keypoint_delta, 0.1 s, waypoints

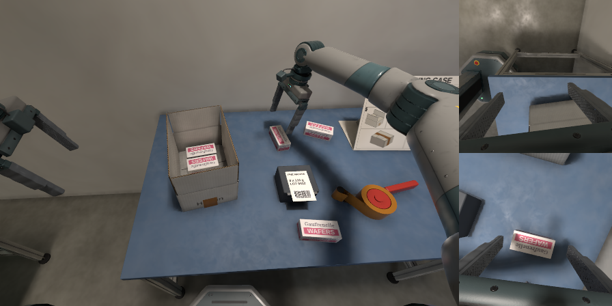R 208 545 628, -15 99 -3, -31 -1 95, 128. L -407 408 296, 20 98 5, -22 0 97, 128. Base. Head 0 50. Camera 1455, 0 77 64, 100 0 0

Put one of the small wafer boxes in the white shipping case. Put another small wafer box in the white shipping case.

R511529503482497496510502503 L501501500 E499500
